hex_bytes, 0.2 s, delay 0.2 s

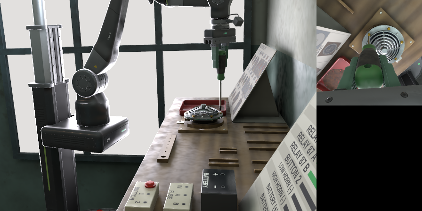R 209 152 1229, 0 100 0, -80 0 -60, 31. Base. Camera 378, -1 23 97, 100 4 0

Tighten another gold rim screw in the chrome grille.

80C8158007FF8022BDCE0800800800
